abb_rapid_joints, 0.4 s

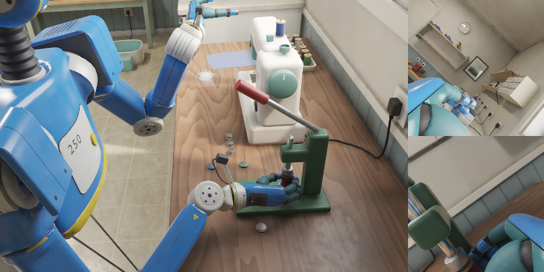R joints 18 15 -47 108 -33 -49 137, 574 77 67, 56 79 -24, 82 -58 0, 21, tips 15 28 124, 21 64 125, 4 65 125. L joints 15 30 10 144 126 95 -69, 429 477 379, 82 57 5, 57 -80 -18, 96, tips 15 12 123, 21 -106 124, 4 -106 125. Torso joints 505. Camera 419 -664 716, -5 82 -57, 100 2 -5
T_ROB_R: MoveAbsJ [18.3,14.8,-46.8,107.7,-33.1,-48.8,136.9], vmax, fine, tool0;
T_ROB_R: g_MoveTo 21.4;
T_ROB_R: Set_thumb [15.1,27.8,124.4];
T_ROB_R: Set_index [20.9,63.7,125.4];
T_ROB_R: Set_middle [4.3,64.7,125.0];
T_ROB_L: MoveAbsJ [14.6,30.3,10.3,143.5,126.0,94.9,-69.1], vmax, fine, tool0;
T_ROB_L: g_MoveTo 96.0;
T_ROB_L: Set_thumb [15.1,11.9,123.1];
T_ROB_L: Set_index [21.2,-105.6,124.3];
T_ROB_L: Set_middle [4.0,-106.1,125.3];
Set_torso [504.5];

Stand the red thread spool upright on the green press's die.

T_ROB_R: MoveAbsJ [19.6,18.0,-46.8,107.6,-28.1,-44.5,135.8], vmax, fine, tool0;
T_ROB_R: g_MoveTo 6.7;
T_ROB_R: Set_thumb [17.1,46.0,119.3];
T_ROB_R: Set_index [20.8,51.1,121.5];
T_ROB_R: Set_middle [4.4,59.9,123.7];
T_ROB_L: MoveAbsJ [14.5,30.3,10.3,143.5,126.0,94.8,-69.0], vmax, fine, tool0;
